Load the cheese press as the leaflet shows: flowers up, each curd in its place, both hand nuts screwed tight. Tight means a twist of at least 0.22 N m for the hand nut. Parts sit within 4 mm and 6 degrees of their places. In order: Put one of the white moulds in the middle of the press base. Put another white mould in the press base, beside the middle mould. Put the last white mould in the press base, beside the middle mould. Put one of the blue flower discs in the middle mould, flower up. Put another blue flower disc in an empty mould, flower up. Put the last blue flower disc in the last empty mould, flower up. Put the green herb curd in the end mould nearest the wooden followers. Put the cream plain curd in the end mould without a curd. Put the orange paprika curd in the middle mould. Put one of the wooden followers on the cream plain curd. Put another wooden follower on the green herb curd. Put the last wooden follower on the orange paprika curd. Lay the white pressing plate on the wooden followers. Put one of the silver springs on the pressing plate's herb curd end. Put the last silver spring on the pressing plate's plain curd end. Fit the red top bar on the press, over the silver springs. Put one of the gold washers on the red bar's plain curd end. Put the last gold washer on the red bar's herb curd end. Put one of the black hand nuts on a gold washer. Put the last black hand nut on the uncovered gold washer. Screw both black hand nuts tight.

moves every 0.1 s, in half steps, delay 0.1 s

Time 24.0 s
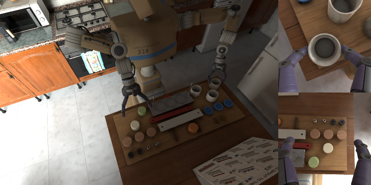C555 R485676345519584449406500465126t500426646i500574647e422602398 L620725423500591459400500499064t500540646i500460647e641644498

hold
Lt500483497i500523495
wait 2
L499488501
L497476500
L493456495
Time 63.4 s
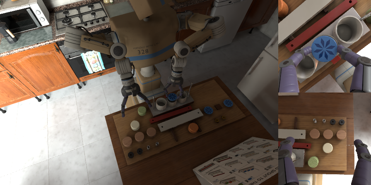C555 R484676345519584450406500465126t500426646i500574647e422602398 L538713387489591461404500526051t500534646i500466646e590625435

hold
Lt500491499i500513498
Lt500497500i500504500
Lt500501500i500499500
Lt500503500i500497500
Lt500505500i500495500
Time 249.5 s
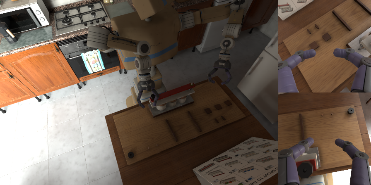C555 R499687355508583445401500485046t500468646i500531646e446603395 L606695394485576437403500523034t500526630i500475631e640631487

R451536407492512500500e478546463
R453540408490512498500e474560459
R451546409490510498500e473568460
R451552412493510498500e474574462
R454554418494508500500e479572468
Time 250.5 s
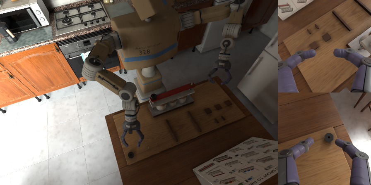C555 R475714309498577437400499502046t500468646i500531646e434635378 L606695394485576437403500523034t500526630i500475631e639630488

R484524476e499534493
R489518485e502524496
R495508494499500499500e503514497
Re503510497
hold
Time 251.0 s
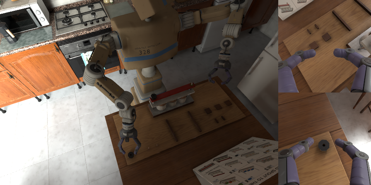C555 R471719303498577436400500503046t500468646i500531646e434640378 L606695394485576437403500523034t500526630i500475631e639630488

hold
R499498501
R499502501
R499508501
R497520503
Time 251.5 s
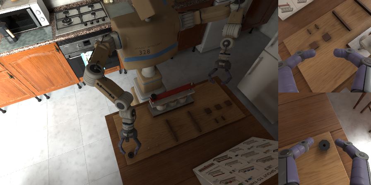C555 R472720303498577436400500503046t500468646i500531646e433640377 L606695394485576437403500523034t500526630i500475631e639630488

R498534504
R498542504
R498542504
R497532503
R497524503
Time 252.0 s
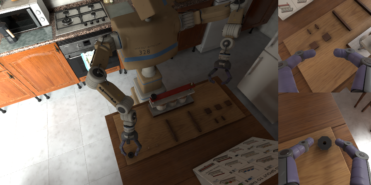C555 R472730304498577436400500503046t500468646i500531646e435646377 L606695394485576437403500523034t500526630i500475631e639630488

R499514501
R499510501
R497506503
hold
hold
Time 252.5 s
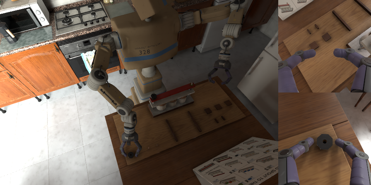C555 R472733303498577436400500503046t500468646i500531646e435649377 L606695394485576437403500523034t500526630i500475631e639630488

hold
Rt500512500i500488500
hold
Rt500512500i500488500
Rt500506498i500490497
Rt500515494i500476490
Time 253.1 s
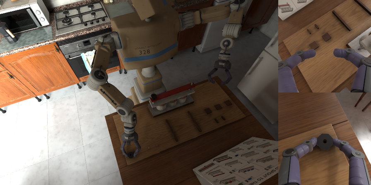C555 R472733303498576436400500503029t500477647i500523647e435649377 L606695394485576437403500523034t500526630i500475631e639630488

R499498501t500523489i500465482
hold
Rt500523489i500466482
Rt500523489i500465482
hold
hold
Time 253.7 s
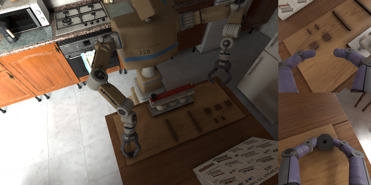C555 R472733303498577436400500503026t500478645i500522646e435649377 L606695394485576437403500523034t500526630i500475631e639630488

R497488503
R498478504
R505464512500496500500
R516454521500492500500
R529446536500486500500
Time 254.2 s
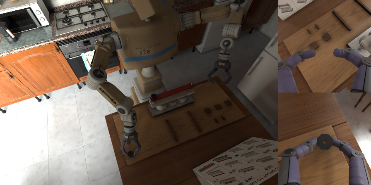C555 R472730304499576436400500502026t500478645i500522646e434646377 L606695394485576437403500523034t500526630i500475631e639630488

R541440549500480500500
R550438562500472500500
R557440567500468500500
R560444570501466501500
R561448569501464501500e498462510
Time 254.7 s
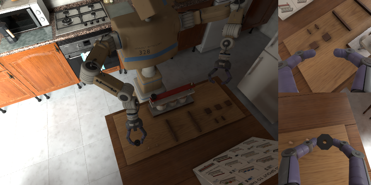C555 R486713319514576436402500479026t500478645i500522646e429634379 L606695394485576437403500523034t500526630i500475631e639630488

R561452569501462499500e498466510
R560456567501462499500
R559460566500462500500
R557464561500462500500
R557466561503462500500
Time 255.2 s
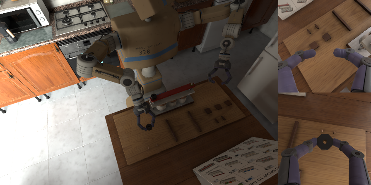C555 R501703335532576443413499450026t500478645i500522646e429627381 L606695394485576437403499523034t500526630i500475631e639630488

R557468561503462500500
R557470561500462500500
R560470561499462499500
R560472561501462499500e521486503
R560474561501464499500
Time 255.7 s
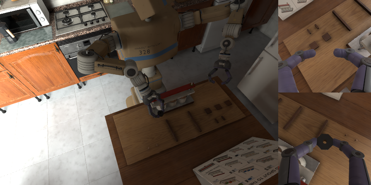C555 R517695351549576457435499424026t500478645i500522646e431623382 L606695394485576437403500523034t500526630i500475631e639630487

R562476563500464500500
R563478564500462500500
R567478566501462499500
R571478571501462499500
R572480572500464500500
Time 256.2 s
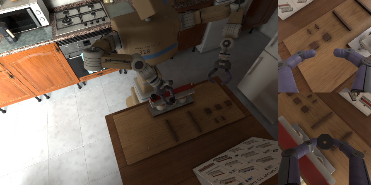C555 R535690368560576477464499407026t500478645i500522646e440620383 L606695394485576437403500523034t500526630i500475631e639630487

R575482572500466500500
R571488568501470499500
R570490566500474497500
R560492559500478497500e560498519
R551494551500482500500e554498519
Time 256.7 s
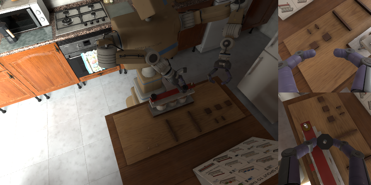C555 R555686387564577495493500400026t500478645i500522646e456620386 L606695394485576437403500523034t500526630i500475631e639629487

R539498540500488500500e542504514
R529500530500492497500
R519500521
R511500512500498500500
R504500507500498500500
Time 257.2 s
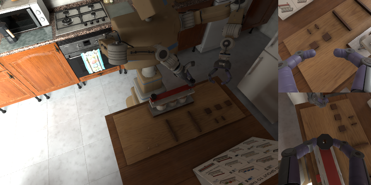C555 R566686396565576502504500400026t500478645i500522646e466620389 L606695394485576437403500523034t500526630i500475631e639630487

hold
hold
hold
hold
R496500501
R499504501
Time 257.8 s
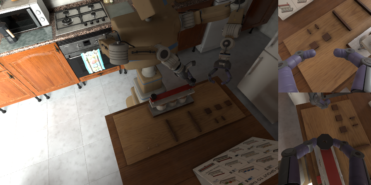C555 R567687397565576503504500400026t500478645i500522646e467620390 L606695394485576437403500523034t500526630i500475631e639630487

R499506501
R496506501
R496506501
R496504501
R497502503
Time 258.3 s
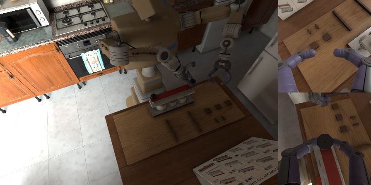C555 R567689397565576503504500400026t500478645i500522646e468621389 L606695394485576437403500523034t500526630i500475631e639630487

hold
hold
hold
R496502501
R496508501
R497512500
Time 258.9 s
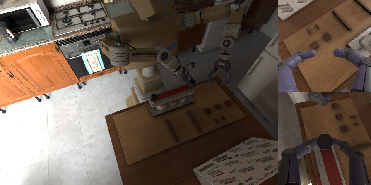C555 R567690397565576503504500400026t500478645i500522646e468622389 L606695395485576437403500523034t500526630i500475631e639630487

R499510501
R497504503
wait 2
Lt500502502i500498501
Lt500511510i500488510
Lt500529517i500470516
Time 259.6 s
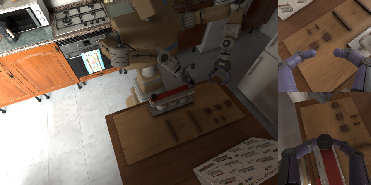C555 R567692397565576503504500400026t500478645i500521646e468623389 L606695394485576437403499523037t500527631i500474632e639630487

Lt500539514i500463514
Lt500531506i500468506
Lt500520499i500481500
Lt500511498i500489499
Lt500506499
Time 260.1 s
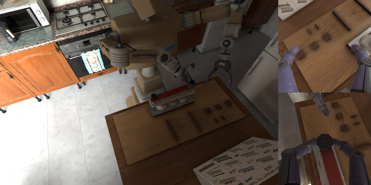C555 R567692397565576503504500400026t500478645i500521646e468623389 L606695395485576437403500523120t500569647i500432647e639630487

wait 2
Rt500512496i500481493
Rt500499500i500499500
Rt500498500i500502500
Rt500496500i500504500
Rt500493500i500508500
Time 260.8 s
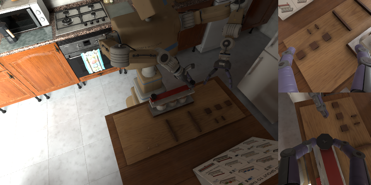C555 R567692397565576503504500400031t500476645i500524646e468623389 L606695394485576437403500523126t500575646i500426647e639630487

Rt500492500i500508500
Rt500495501i500505500
hold
R497492500 L496494501
R497484500 L496488501501496499500
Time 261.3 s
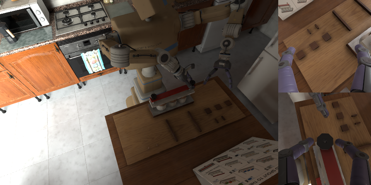C555 R567692397564576503504500400046t500468646i500531646e468623389 L606695395485576437403500523126t500575646i500426647e639630487

R496474501 L490480501506492497500t500497501i500504501
R496466501 L483474499509486498500t500493502i500510503
R493464498499502501500 L476470500514482498500t500495500i500504500
R488466489498504504500 L470468500519478497500i500502499
R474468477500506508500 L465470499521474497500t500492499i500507498
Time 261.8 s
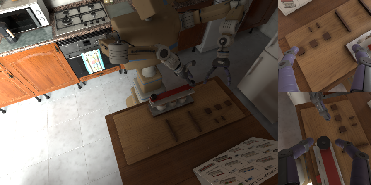C555 R566684396564577501503499400046t500468646i500531646e467618390 L602689394494583444400499510120t500569647i500432648e633620479

R458468462499510511500 L465474499520470498500t500490499i500509499
R445470453500514518500 L463476501521470500500t500491499i500510499
R433474450502516523500 L463480501523472501500t500493500i500511500
R425480452503520527500 L460484501523472501500t500494500i500511500
R423486456503522530500 L460488501521472503500t500494500i500512500
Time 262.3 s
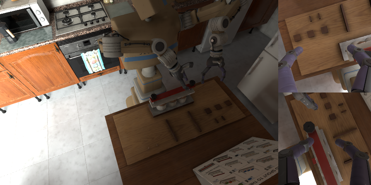C555 R551678384550587495490500400046t500468646i500531646e461610393 L593684394506592461401500483091t500556646i500448647e619608465

R422492460504522531500 L460490501521470505500t500494500i500511500
R422498470505520530500 L460494503521470505500t500493500i500512500
R421506474507522532500 L457496503521472505500t500492500i500512500
R416512478508522530500 L454500503521472508500t500492500i500511500e443494460
R417518485508520527500 L454504503519472510500t500492500i500505500e445494466
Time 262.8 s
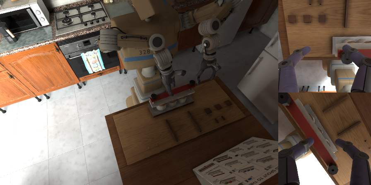C555 R532679375526596493473500404046t500468646i500531646e460606396 L584684395509598480408500460066t500546646i500463647e607605455

R418524493508520527500 L456508505516472509500t500492500i500504500e454500469
R424528499509518525500 L456512505514476509500t500493500i500501500
R433530503507514520500 L458516508514480509500t500494499i500513497
R449530506506510516500 L463516506512484508500t500496500i500501500
R460528506505508512500 L467518505508486506500t500496499i500504499
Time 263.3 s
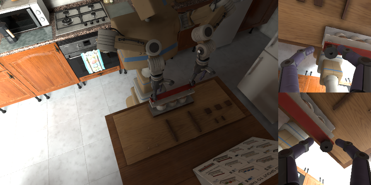C555 R512686374505600498458500409046t500468646i500531646e457606395 L572687396503600496420500440046t500535646i500473646e596605448

R474524507 L476516506504490504500t500497500i500495501
R487516506501502504500 L484512506503494503500
R494508505 L491506505
hold
L498498504
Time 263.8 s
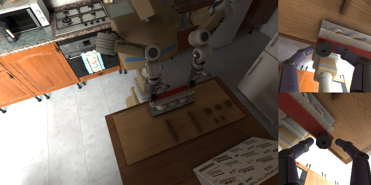C555 R508691375500600500455500411046t500468646i500531646e456608393 L568691397500600500424500435046t500532646i500469646e594608444

hold
hold
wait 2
R500498503 L503498503
hold
hold
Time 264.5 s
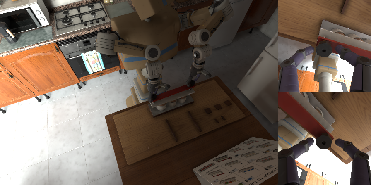C555 R508691375500600500455500410046t500468646i500531646e456608393 L568691397500600500424500435046t500531646i500469646e595608444

hold
R500498506 L500498503500472500500
R500500506500502500500 L500498503500444500500e497502497
R500500506500512500500 L498498504500420500500e496498498
R498498504500522500500 L498498504500402500500e496498498
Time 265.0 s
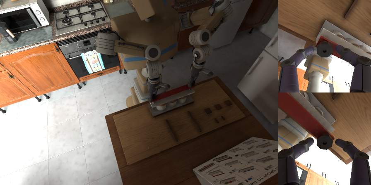C555 R508691375500600500454500411046t500468646i500531646e456608393 L568691397500600500444500417046t500531646i500469646e595609444

R499498501500518500500 L500498503500392500500e499504499
R499498501 L500498503500392500500e499502499
L500498503500392500500
L500498503500392500500e497502497
L498498504500394500500e494498500
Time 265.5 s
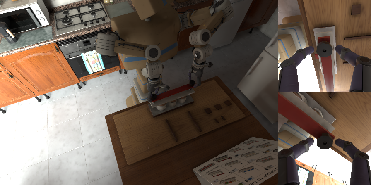C555 R508691375500600500445500416046t500468646i500531646e456608393 L568691397500600500538500407046t500531646i500469646e595609444

L498496504500392500500e496500498
L497498503500392500500e497502497
L500498503500392500500
L500498503500390500500e496500498
L500498503500392500500
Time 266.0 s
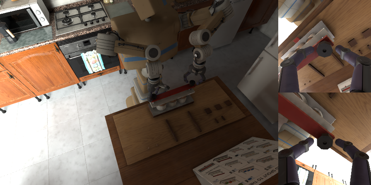C555 R508691375500600500446500416046t500468646i500531646e456609393 L568691397500600500598500482046t500531646i500469646e595609444

L498498504499394499500e496500498
L497498503500390500500
L499498501500392500500e496500498
L500498503500392500500e496500498
L498498504500394500500e496500498
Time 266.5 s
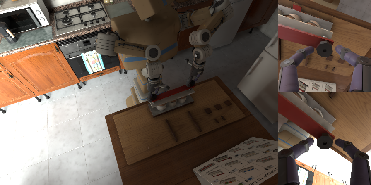C555 R508691375500600500446500416046t500468646i500531646e456609393 L568691397500600500570500572046t500531646i500469646e595609444

L500498503500394500500
L500496503500408500500e502508493
L500498503500428500500e499500499
L498498504500462500500
L498498504500486500500
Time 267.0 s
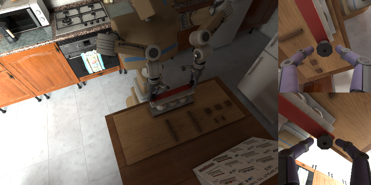C555 R508691375500600500446500416046t500468646i500531646e456609393 L568691397500600501496499600046t500531646i500469646e595609444

hold
Rt500506500i500495500 Lt500495500i500506500
Rt500512500i500488500 Lt500489500i500512500
Rt500512500 Lt500489500i500512500
Rt500501500i500499500 Lt500498500i500501500
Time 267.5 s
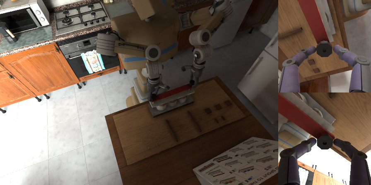C555 R508691375500600500446500416030t500477647i500524647e456609393 L568691397500600500494499600030t500523646i500476647e595609444

Rt500507497i500490496 Lt500495498i500511496
Rt500517493i500475490 L499498501t500485494i500525489
Rt500526488i500464482 Lt500476490i500536482
Ri500466483 Lt500477490i500534483
R500496503500504500500t500525489i500465483 L498496504499504499500t500475489i500535483
R499496501500526500500 L498496504499528499500
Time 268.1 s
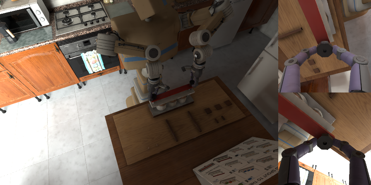C555 R508692375500600500445500416027t500479645i500522646e457609393 L568691397500600501495499600027t500522645i500479646e595609444

R499496501499546499500e503502500 L500496503500548500500
R497496503499534499500 L500496503500536500500
R497496503500514500500 L500496503499516501500
hold
L500496503500500500500
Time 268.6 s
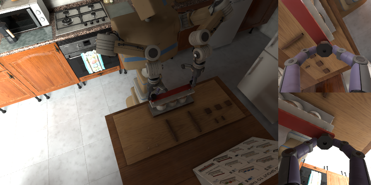C555 R508692375500600500428500431026t500478645i500522646e456609392 L568691397500600500519500598027t500522645i500478646e595608445

hold
R499496501500506500500 L497496503500506500500
R499496501500542500500e504500502 L497496503500544500500e489490502
R498496504500582500500 L500496503500588500500
R497496503499604499500e503500500 L498496504500610500500
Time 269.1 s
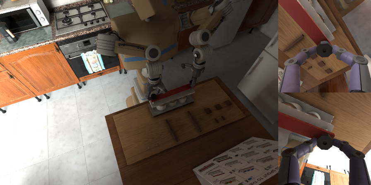C555 R508692375500600500420500440026t500479645i500522646e456609393 L568691397500600500531500595027t500522645i500478646e594607445

R497496503500606500500 L497496503500610500500
R497496503500604500500e505498503 L498496504500610500500
R497496503500606500500 L500496503500612500500
R497496503499606501500e505498503 L498496504500612500500
R497496503500606500500 L498496504500612500500
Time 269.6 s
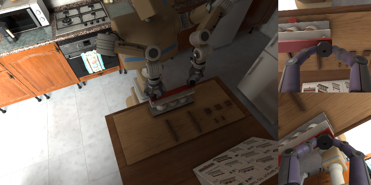C555 R508692375500600500405500531026t500478645i500521646e456609392 L568691397500600500597500523027t500521645i500478646e591603447

R497496503500604500500e504500502 L498496504500612500500e496500498
R497496503500606500500 L498496504500614500500e503508495
R498496504500604500500e504500502 L498496504500610500500
R498496504500606500500e504500502 L498496504500610500500e499502496
R496496504500606500500e505498503 L498496504500612500500
